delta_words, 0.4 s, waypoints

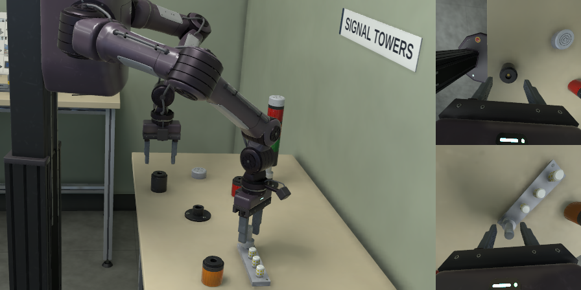R 138 726 1352, 0 100 0, -57 0 -82, 51. L -122 677 1694, 0 100 0, 98 0 17, 68. Base. Camera 1538, 3 34 94, 100 -8 0

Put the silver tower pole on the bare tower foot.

R down 20 tipaway 0 close 40 L right 0
